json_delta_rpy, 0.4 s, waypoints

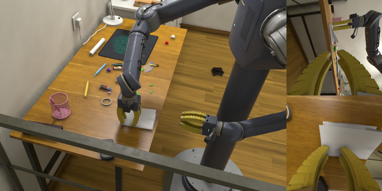R 535 98 19, -2 -4 -100, -96 28 1, 33. L 290 95 23, 93 -36 -4, 4 -1 100, 20. Camera 564 940 953, -7 -73 -68, -100 5 5

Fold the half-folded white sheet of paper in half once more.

{"right": {"position": {"x": 0.9, "y": 0.4, "z": -18.3}, "rotation": {"roll": 0.3, "pitch": -0.4, "yaw": 0.0}, "grip": 0.28}, "left": {"position": {"x": -0.2, "y": -0.1, "z": 0.0}, "rotation": {"roll": 0.2, "pitch": 0.0, "yaw": -0.7}, "grip": 0.17}}
